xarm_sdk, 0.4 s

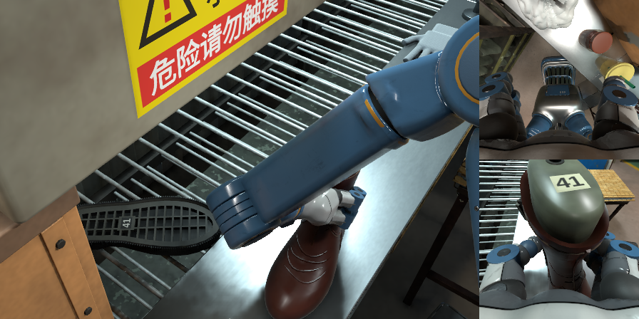R 70 -608 122, -68 -54 -50, -62 78 0, 54, tips 0 -33 116, 15 42 118, -15 44 117. L 515 -32 329, 0 0 -100, 0 -100 0, 115, tips 0 72 116, 15 -71 117, -15 -71 117. Camera 283 -133 682, -11 -70 -71, -99 14 2
right.set_servo_cartesian([69.8, -607.7, 122.2, 179.8, -60.2, -141.5])
right.set_gripper_position(400)
right.move_thumb(0.0, -33.2, 115.9)
right.move_index(15.1, 42.5, 117.6)
right.move_middle(-15.0, 44.3, 117.3)
left.set_servo_cartesian([515.4, -31.6, 328.9, -180.0, 0.0, 0.0])
left.set_gripper_position(850)
left.move_thumb(0.0, 72.0, 115.6)
left.move_index(15.2, -70.7, 117.3)
left.move_middle(-15.2, -70.7, 117.3)

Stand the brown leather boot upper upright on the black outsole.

right.set_servo_cartesian([69.8, -607.7, 133.3, 179.7, -59.7, -141.3])
right.set_gripper_position(281)
right.move_thumb(0.0, -15.9, 108.8)
right.move_index(15.1, 26.5, 114.6)
right.move_middle(-14.9, 28.9, 114.3)
left.set_servo_cartesian([515.4, -31.4, 329.0, -180.0, 0.0, 0.1])
